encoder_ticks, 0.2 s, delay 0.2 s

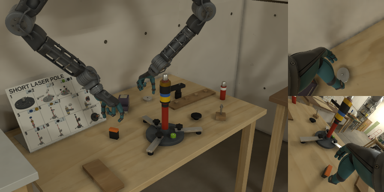R joints -40 33 -51 92 -78 -28 92, 23 -126 112, 0 1 -100, 88 47 0, 66, tips 15 6 124, 24 88 125, 6 87 125, -10 41 66. L joints 8 37 -124 77 45 -24 -93, -191 260 63, 0 0 -100, 98 20 0, 77, tips 14 -1 125, 24 -92 126, 6 -92 125, -10 -40 66. Torso joints 636. Base. Camera 1100 -794 805, -71 56 -42, 63 77 -2
1598,2426,1468,3089,1161,1726,3098,66,15,6,124,24,88,125,6,87,125,-10,41,66,2143,2472,639,2928,2560,1769,988,77,14,-1,125,24,-92,126,6,-92,125,-10,-40,66,636,0,0,2048

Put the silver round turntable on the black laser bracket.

1598,2427,1468,3090,1163,1726,3097,67,15,5,124,24,88,125,6,88,125,-10,41,66,2143,2462,636,2913,2574,1775,979,72,15,-5,125,24,-89,126,6,-89,125,-10,-40,66,636,0,0,2048
